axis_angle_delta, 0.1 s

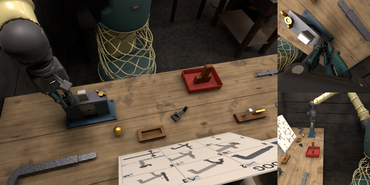R 695 -491 146, 0 1 -100, 21 -98 -1, 12. Base. Camera 1058 -406 629, -48 25 -84, 43 90 1

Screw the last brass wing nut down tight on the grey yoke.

position: 0.0 0.0 -0.1; rotation: -0.01 0.01 -1.00 29.2; gripper: 0.0
base: 0.0 0.0 0.0
